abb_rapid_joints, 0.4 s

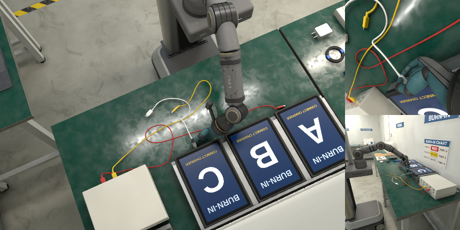R joints 9 65 -6 61 -48 53 -75, 569 -277 825, 7 -98 -16, -2 16 -99, 0, tips 15 31 90, 16 44 92, 6 38 53. Torso joints 514. Base. Camera 878 -395 2081, -33 7 -94, 40 91 -7
MoveAbsJ [8.6,65.0,-6.1,61.3,-48.4,52.6,-74.9], vmax, fine, tool0;
g_MoveTo 0.0;
Set_thumb [15.1,30.7,90.4];
Set_index [16.1,44.3,91.7];
Set_middle [5.7,38.4,52.8];
Set_torso [513.9];
Set_base [0.0,0.0,0.0];

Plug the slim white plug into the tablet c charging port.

MoveAbsJ [9.5,63.8,-5.4,62.5,-47.7,49.7,-73.9], vmax, fine, tool0;
Set_thumb [17.0,47.4,80.3];
Set_index [20.4,27.1,76.4];
Set_middle [5.7,38.4,52.9];
Set_base [0.0,0.1,0.0];
